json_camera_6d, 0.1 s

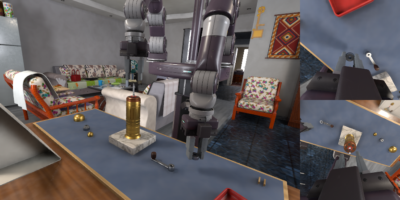R -60 -87 579, -5 97 25, -99 -8 13, 36. L 141 168 484, -5 97 25, -99 -2 -11, 27. Base. Camera 344, 5 -97 -25
{"right": {"position": [-0.060, -0.087, 0.579], "rotation": [-0.146, 0.238, -0.960, -0.988, -0.083, 0.130], "gripper": 0.036}, "left": {"position": [0.141, 0.168, 0.484], "rotation": [0.102, 0.251, -0.963, -0.994, -0.020, -0.111], "gripper": 0.027}, "base": [0.000, 0.000, 0.000]}

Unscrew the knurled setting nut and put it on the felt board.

{"right": {"position": [-0.061, -0.071, 0.584], "rotation": [-0.146, 0.238, -0.960, -0.988, -0.082, 0.130], "gripper": 0.036}, "left": {"position": [0.141, 0.183, 0.487], "rotation": [0.102, 0.251, -0.963, -0.994, -0.019, -0.111], "gripper": 0.018}, "base": [0.000, 0.000, 0.000]}
